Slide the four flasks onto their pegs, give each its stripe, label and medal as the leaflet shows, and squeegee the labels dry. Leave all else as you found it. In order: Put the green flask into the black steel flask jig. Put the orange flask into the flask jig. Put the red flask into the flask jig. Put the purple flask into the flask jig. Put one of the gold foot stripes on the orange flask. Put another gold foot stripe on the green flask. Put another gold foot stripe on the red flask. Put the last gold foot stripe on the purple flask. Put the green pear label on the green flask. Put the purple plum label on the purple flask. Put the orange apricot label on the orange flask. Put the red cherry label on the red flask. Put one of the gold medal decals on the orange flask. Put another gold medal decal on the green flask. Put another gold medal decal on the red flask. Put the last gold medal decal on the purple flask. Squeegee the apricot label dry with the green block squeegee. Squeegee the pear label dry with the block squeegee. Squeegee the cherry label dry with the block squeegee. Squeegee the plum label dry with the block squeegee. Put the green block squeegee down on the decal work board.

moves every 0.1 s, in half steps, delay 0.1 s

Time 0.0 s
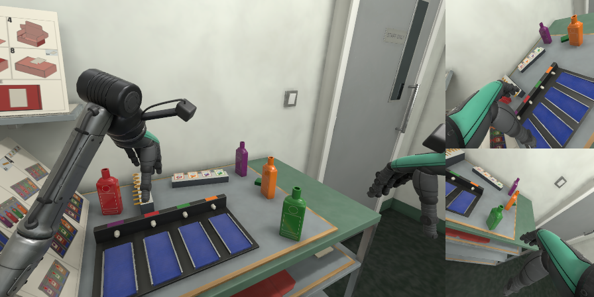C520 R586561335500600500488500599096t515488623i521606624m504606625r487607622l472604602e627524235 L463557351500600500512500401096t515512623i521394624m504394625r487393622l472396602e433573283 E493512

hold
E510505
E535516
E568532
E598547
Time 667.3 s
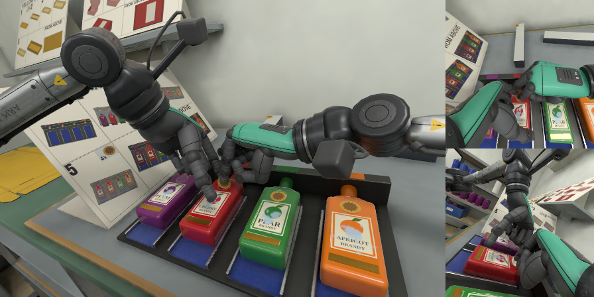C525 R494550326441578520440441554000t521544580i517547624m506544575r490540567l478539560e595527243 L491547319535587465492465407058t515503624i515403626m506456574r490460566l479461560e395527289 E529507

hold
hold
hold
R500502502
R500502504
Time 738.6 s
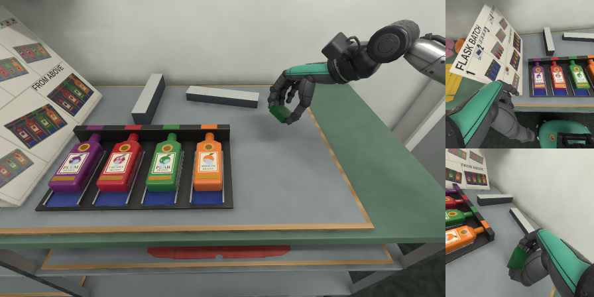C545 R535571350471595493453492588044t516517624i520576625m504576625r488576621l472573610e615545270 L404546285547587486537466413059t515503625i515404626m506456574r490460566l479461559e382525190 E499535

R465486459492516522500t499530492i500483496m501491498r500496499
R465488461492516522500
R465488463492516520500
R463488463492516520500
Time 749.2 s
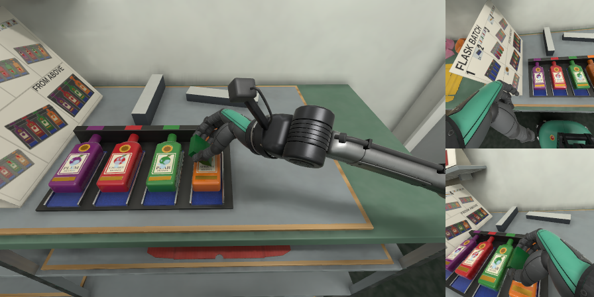C545 R490574326426567501498497600044t516517624i521576626m504576625r487576621l472573610e605561275 L404546285547587486537466413059t515503625i515404626m506456574r490460566l479461559e382525190 E499535

R456496493t500530492r500497500e464504527
R452498493e457510529
R452500493e458512527
R456500495
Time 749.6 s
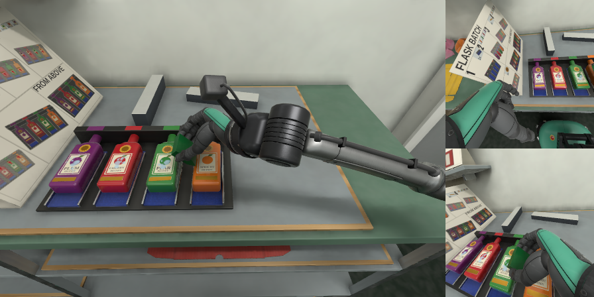C545 R481573325426567501498497600044t515517624i521576626m504576625r487576622l472573610e598562281 L404547285547587486537466413059t515503625i515404626m506456574r490460566l479461559e382525190 E499535

R462498495
R468498493
R478506496
R484514496
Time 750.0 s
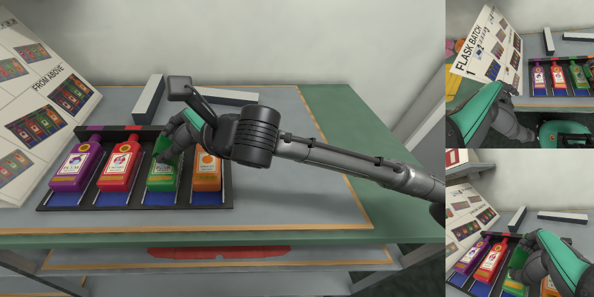C545 R472573324426567501498497600044t515517624i521576626m504576625r487577622l472573610e590564285 L404546285547587486537466413059t515503625i515404626m506456574r490460566l479461559e382525190 E499535

R490516498
R496512500
R498506500
hold
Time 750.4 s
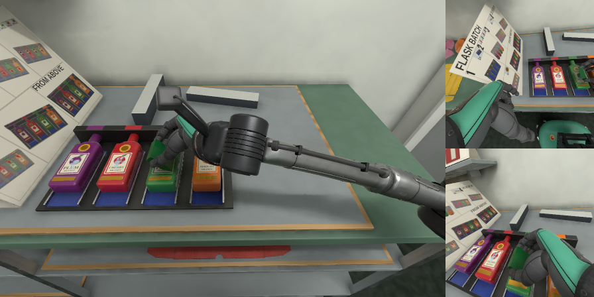C545 R470576323426567501498497600044t515517624i521576626m504576625r487577622l472573610e588566285 L404546285547587486537466413059t515503625i515404626m506456574r490460566l479461559e382525190 E499535

R500500500498498500500
hold
hold
hold
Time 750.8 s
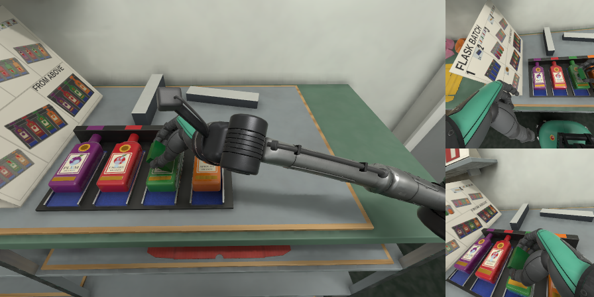C545 R470577323426567499497498600044t515517624i521576626m504576625r487577622l472573610e588566285 L404546285547587486537466413059t515503625i515404626m506456574r490460566l479461559e382525190 E499535

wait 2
R500502500
hold
R502504500
hold
R500504498
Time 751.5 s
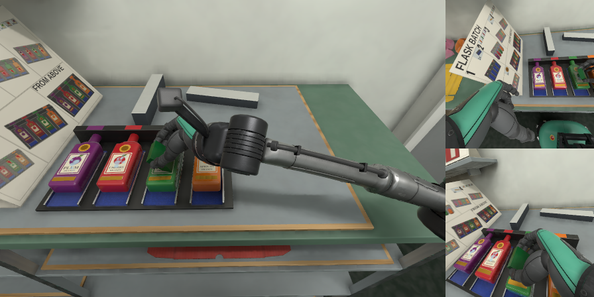C545 R470577323426567499497498600044t515517624i521576626m504576625r487577622l472573610e588566285 L404546285547587486537466413059t515503625i515404626m506456574r490460566l479461559e382525190 E499535

R500502500
R500502502t502530492r500495499
R498502502
R494502504
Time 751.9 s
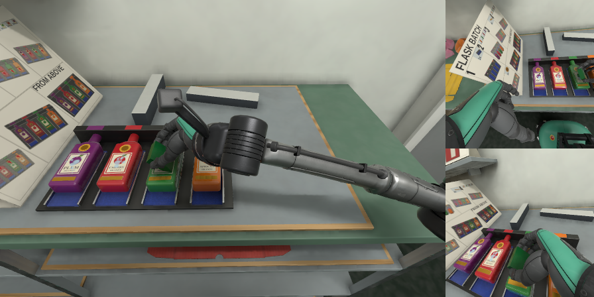C545 R470577323426567499497498600044t515517624i521576626m504576625r487576621l472573610e588566285 L404546285547587486537466413059t515503625i515404626m506456574r490460566l479461559e382525190 E499535

R490500504
R488500504
R488500502
R490500500
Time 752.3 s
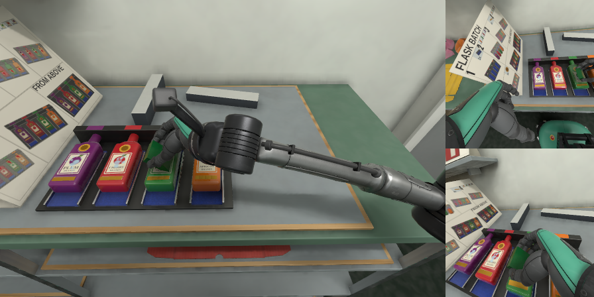C545 R468577324426568499497498600044t516517624i521576626m504576625r487576621l472573610e586567286 L404546285547587486537466413059t515503625i515404626m506456574r490460566l479461559e382525190 E499535

R488500500500500502500
R488502500
R488502500
R488500500
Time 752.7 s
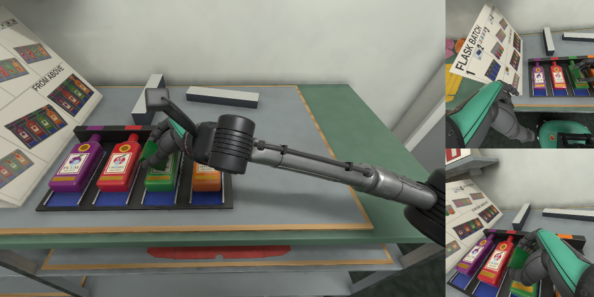C545 R465577324426567500497498600044t516517624i521576626m504576625r487576621l472573610e584567287 L404546285547587486537466413059t515503625i515404626m506456574r490460566l479461559e382525190 E499535

R488500500
R488502500
R488502500
R488500500
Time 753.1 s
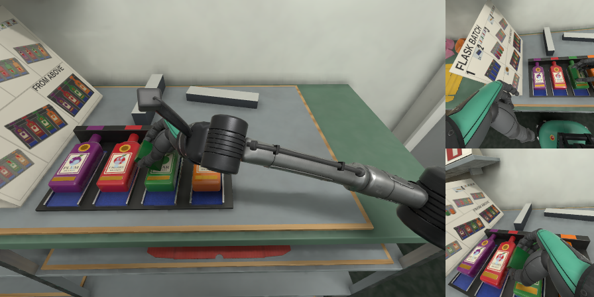C545 R463578324426567500497498600044t516517624i521576626m504576625r487576621l472573610e581567287 L404546285547587486537466413059t515503625i515404626m506456574r490460566l479461559e382525190 E499535

R488500500
R488502500
R488502500
R488502500
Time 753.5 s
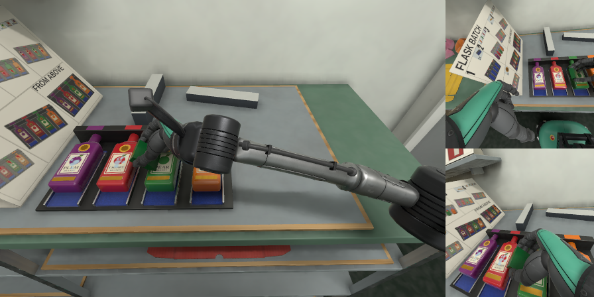C545 R461578324426567500497498600044t516517624i521576626m504576625r487576621l472573610e579568288 L404546285547587486537466413059t515503625i515404626m506456574r490460566l479461559e382525190 E499535

R488500500
R488500500
R490502500
R492502500
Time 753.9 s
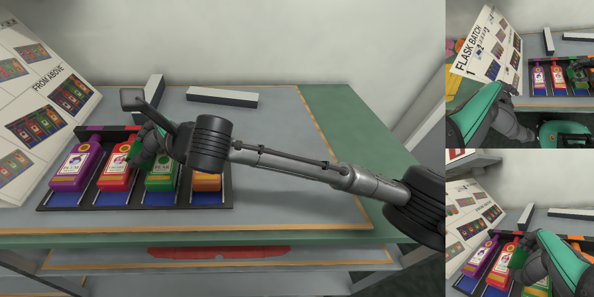C545 R458578324426567500497498600044t516517624i521576626m504576625r487576621l472573610e577568289 L404546285547587486537466413059t515503625i515404626m506456574r490460566l479461559e382525190 E499535

hold
hold
hold
R496492500
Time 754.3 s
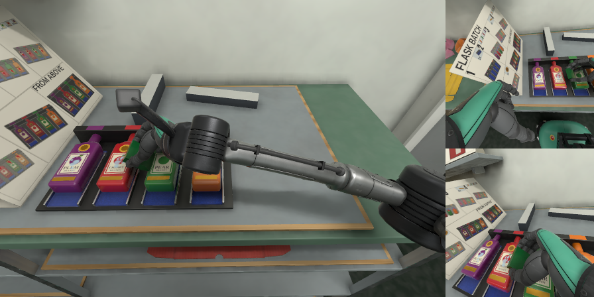C545 R458578324426567500498498600044t516517624i521576626m504576625r487576621l472573610e576568289 L404546285547587486537466413059t515503625i515404626m506456574r490460566l479461559e382525190 E499535

R490484500
R482480500
R476480498
R470486497
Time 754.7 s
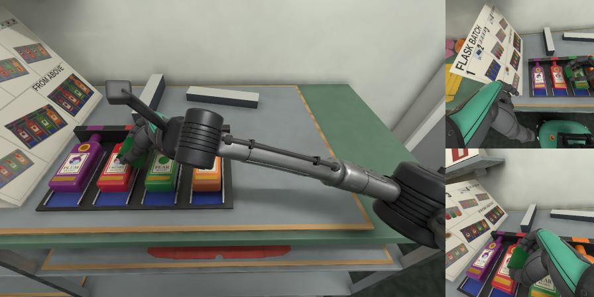C545 R455575324426567499497498600044t516517624i521576626m504576625r487576621l472573610e574567290 L404546285547587486537466413059t515503625i515404626m506456574r490460566l479461559e382525190 E499535

R466494497502500500500
R468500497
R472502496e474494506
R480508498
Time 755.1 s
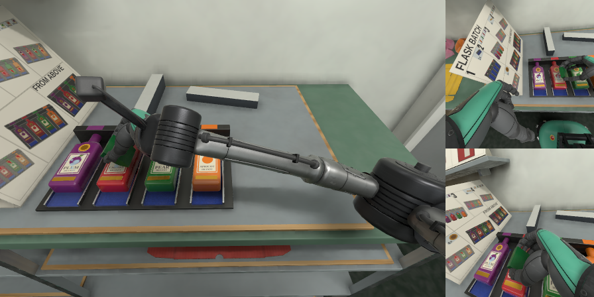C545 R448574324426567500497497600044t516517624i521576626m504576625r487576621l472573610e567567291 L404546285547587486537466413059t515503625i515404626m506456574r490460566l479461559e382525190 E499535

R488512498
R494514498
R498510498t500530492i500482496m500491498r501496500
R500506500
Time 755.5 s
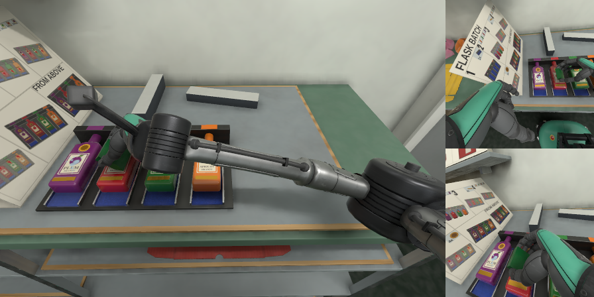C545 R445576323426567500497497600044t516517624i521576626m504576625r487576621l472573610e564567291 L404546285547587486537466413059t515503625i515404626m506456574r490460566l479461559e382525190 E499535

R500502500
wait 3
R500500498
R500502498
R500502500
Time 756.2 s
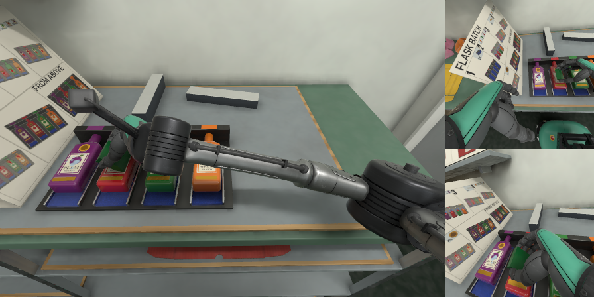C545 R445577323426567500497497600044t515517624i522576626m504576625r488576622l472573610e564568291 L404546285547587486537466413059t515503625i515404626m506456574r490460566l479461559e382525190 E499535

R500502500
R500502500
hold
hold
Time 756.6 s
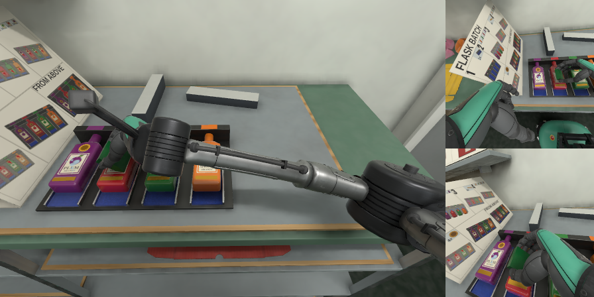C545 R445577323426567500497497600044t515517624i522576626m504576625r488576622l472573610e564568291 L404546285547587486537466413059t515503625i515404626m506456574r490460566l479461559e382525190 E499535

R500502500
R498502502
R494502502
R492500502
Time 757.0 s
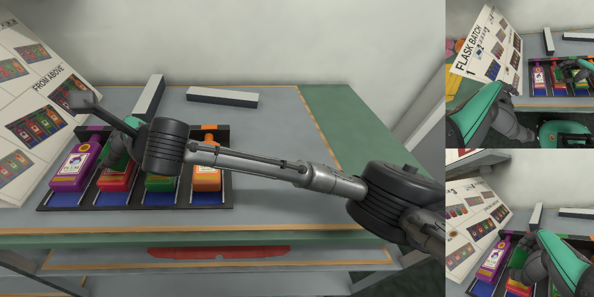C545 R445578324426567500497497600044t515517624i522576626m504576625r488576622l472573610e564568291 L404546285547587486537466413059t515503625i515404626m506456574r490460566l479461559e382525190 E499535

R490500502
R488500502
R488500500
R488502500
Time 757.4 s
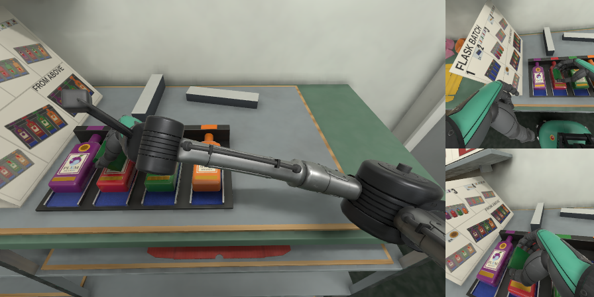C545 R443578324426567500497497600044t515517624i522576626m504576625r488576622l472573610e562568291 L404546285547587486537466413059t515503625i515404626m506456574r490460566l479461559e382525190 E499535

R488502500
R488500500t502530492i499483496
R488500500
R488500502
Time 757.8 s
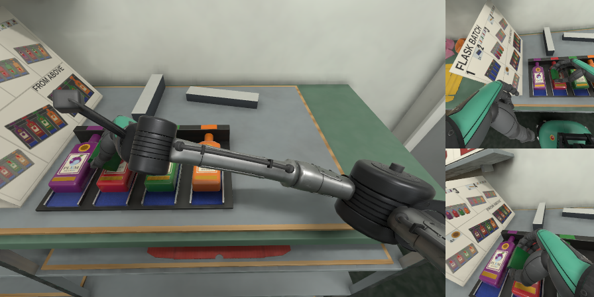C545 R440578324426567500497497600044t515517624i521576626m504576625r488576622l472573610e559568292 L404546285547587486537466413059t515503625i515404626m506456574r490460566l479461559e382525190 E499535

R490502502
R490500500
R488500498
R488500500
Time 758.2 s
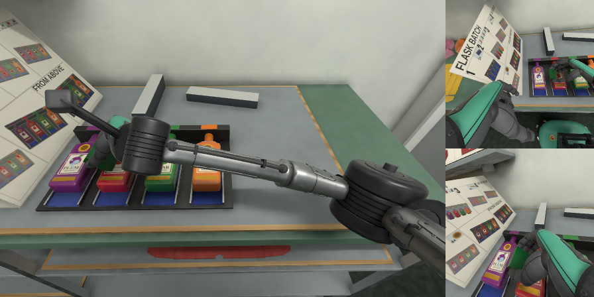C545 R438578324426567500497497600044t516517624i521576625m504576625r488576622l472573610e557568292 L404546285547587486537466413059t515503625i515404626m506456574r490460566l479461559e382525190 E499535

R488502500
R490500500
R490500500
R488500500
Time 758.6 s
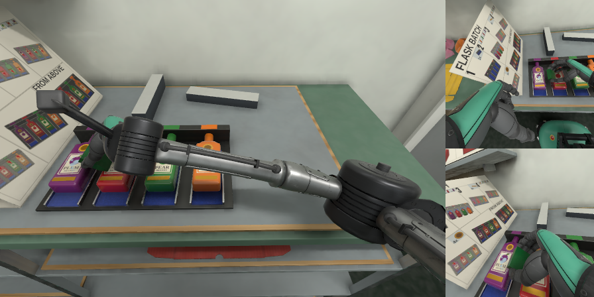C545 R436578324426567500497497600044t516517624i521576625m504576625r488576622l472573610e555568292 L404546285547587486537466413059t515503625i515404626m506456574r490460566l479461559e382525190 E499535

R488502500
R488502500
R492500500
R496500500
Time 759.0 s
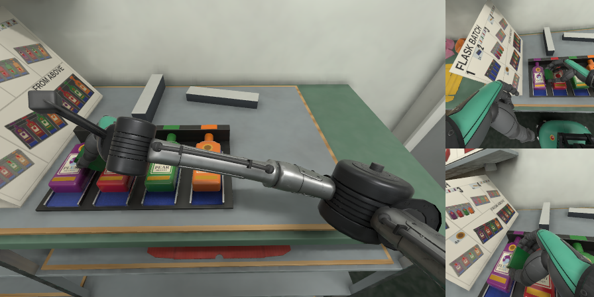C545 R433578324426567500497497600044t516517624i521576625m504576625r488576622l472573610e552568291 L404546285547587486537466413059t515503625i515404626m506456574r490460566l479461559e382525190 E499535

hold
hold
R496492500
R492484500
R484480500
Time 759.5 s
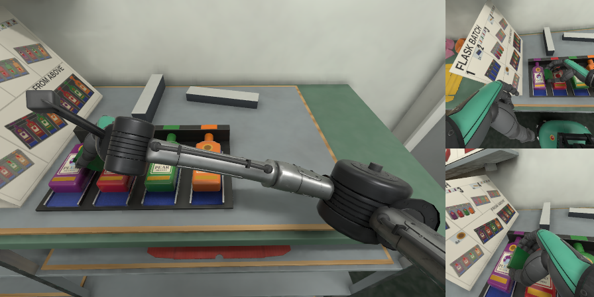C545 R433577324426567500497497600044t516517624i521576625m504576625r488576622l472573610e552568291 L404546285547587486537466413059t515503625i515404626m506456574r490460566l479461559e382525190 E499535

R478480498
R472486493e476474508
R468494493e476464512
R470498495500500500500e476468508
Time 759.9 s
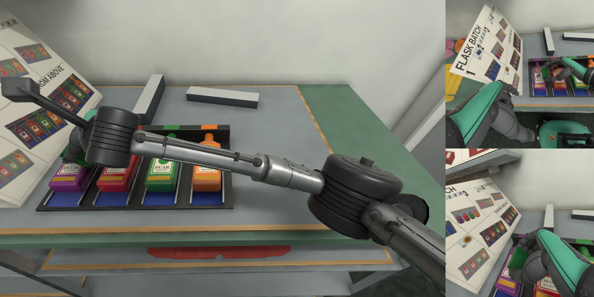C545 R428574323426567500497497600044t516517624i521576625m504576625r488576622l472573610e547564292 L404546285547587486537466413059t515503625i515404626m506456574r490460566l479461559e382525190 E499535

R474502498e478478504
R482506500e486484504
R488512498e492488504
R494512500e498488504
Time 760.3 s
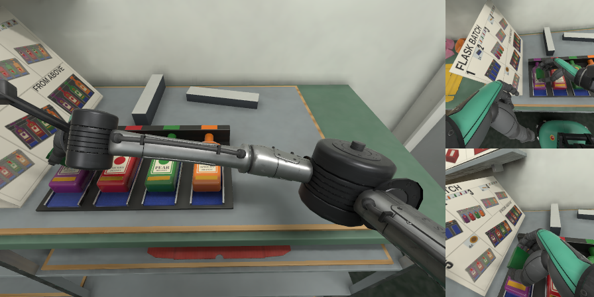C545 R423574323426567500497497600044t516517624i521576625m504576625r488576622l472573610e543559294 L404547285547587486537466413059t515503625i515404626m506456574r490460566l479461559e382525190 E499535

R498510500e500488502
R500506500
hold
hold
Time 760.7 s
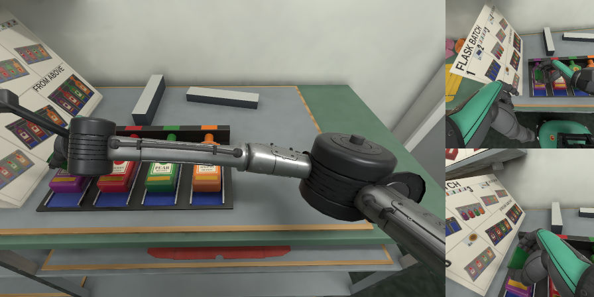C545 R422577323426567500497497600044t516517624i521576625m504576625r488576622l472573610e542557294 L404547285547587486537466413059t515503625i515404626m506456574r490460566l479461559e382525190 E499535

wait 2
R500500500
R500502498
hold
R500502500
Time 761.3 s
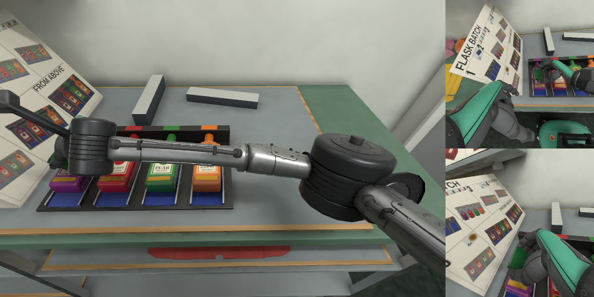C545 R422577323426567500497497600044t516517624i521576625m504576625r488576622l472573610e542557294 L404547285547587486537466413059t515503625i515404626m506456574r490460566l479461559e382525190 E499535

hold
R500502500
hold
R502502500
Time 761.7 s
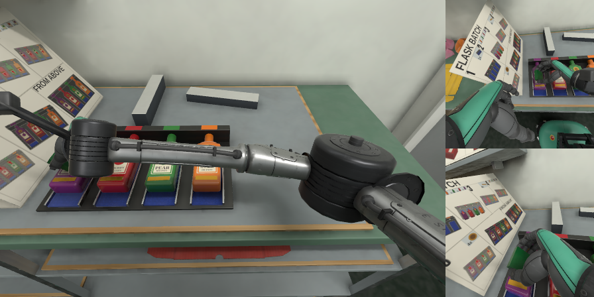C545 R421578323426567500497497600044t516517624i521576625m504576625r488576622l472573610e542558294 L404547285547587486537466413059t515503625i515404626m506456574r490460566l479461559e382525190 E499535

R500502500
R496502500
R492502500
R490500500
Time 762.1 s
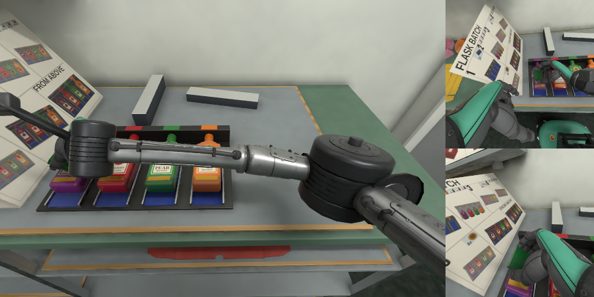C545 R421578323426567500497497600044t516517624i521576625m504576625r488576622l472573610e542558294 L404547285547587486537466413059t515503625i515404626m506456574r490460566l479461559e382525190 E499535

R488500500
R488500500
R488500500t500530492m500492499r500495499
R488500500
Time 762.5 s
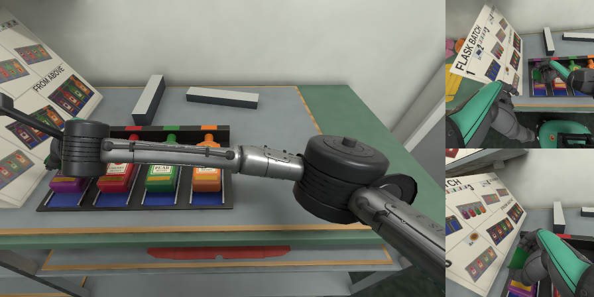C545 R419578323426568500497497600044t516517624i521576625m504576625r488576622l472573610e540558294 L404547285547587486537466413059t515503625i515404626m506456574r490460566l479461559e382525190 E499535

R488500500
R490502500
R490502500
R488500500
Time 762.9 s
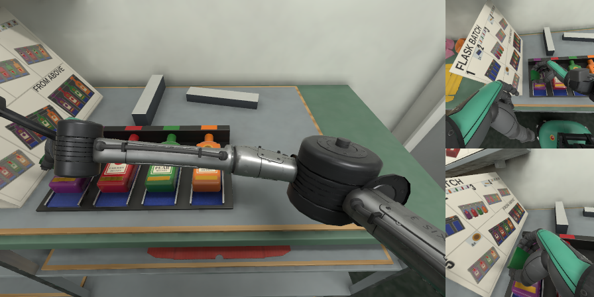C545 R417578323426567500497497600044t516517624i521576625m504576626r488575621l472573610e537557293 L404547285547587486537466413059t515503625i515404626m506456574r490460566l479461559e382525190 E499535

R488500500
R488500500
R490502500
R490502500
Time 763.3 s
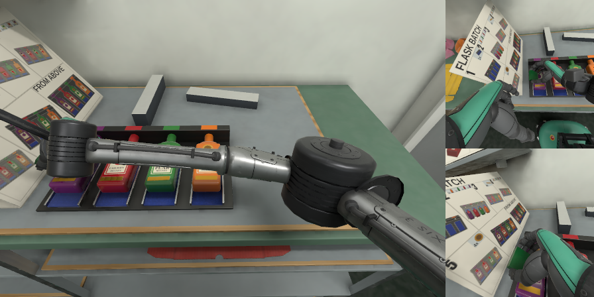C545 R414578323426568500497497600044t516517624i521576625m504576626r488575621l472573610e535557292 L404547285547587486537466413059t515503625i515404626m506456574r490460566l479461559e382525190 E499535

R488500500
R488500500
R488502500
R488502500
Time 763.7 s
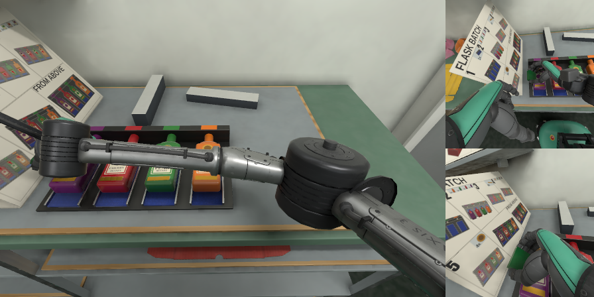C545 R412578323426568500497497600044t516517624i521576625m504576626r488575621l472573610e533557292 L404547285547587486537466413059t515503625i515404626m506456574r490460566l479461559e382525190 E499535

R490500500
R490500500
hold
hold
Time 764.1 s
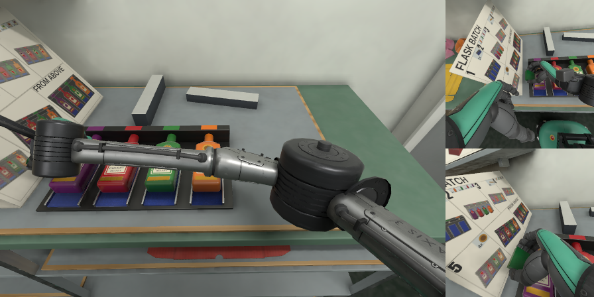C545 R410578323426568500497497600044t516517624i521576625m504576626r488575621l472573610e531557291 L404547285547587486537466413059t515503625i515404626m506456574r490460566l479461559e382525190 E499535

hold
R498482500e500480508
R500466500e502458514
R510454502e512452516
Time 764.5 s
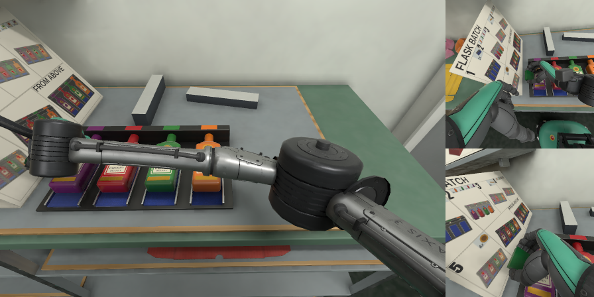C545 R410577323426567500497497600044t515517624i521576625m504576626r487576621l472573610e530555291 L404546285547587486537466413059t515503625i515404626m506456574r490460566l479461559e382525190 E499535

R524452502e524462516
R548466505500498498500
R570484507
R580494509500498498500
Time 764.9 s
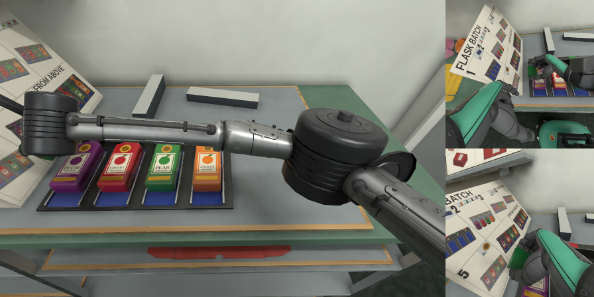C545 R415568324426568500497497600044t515517624i521576625m504576626r487576622l472573610e536548295 L404547285547587486537466413059t515503625i515404626m506456574r490460566l479461559e382525190 E499535

R584496509500498498500e580500515
R582496507500498498500e580496511
R580494505500498498500e578498505
R580494505500498496500e578498501
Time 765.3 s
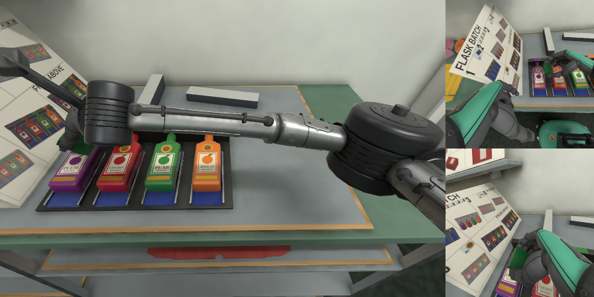C545 R433567325427569499496497600044t515517624i521576625m504576626r487576622l472573610e553548298 L404546285547587486537466413059t515503625i515404626m506456574r490460566l479461559e382525190 E499535

R582494505e578496495
R584496508500498498500e582498491
R584496508500498498500e582496485
R584496510502498496500e580496481
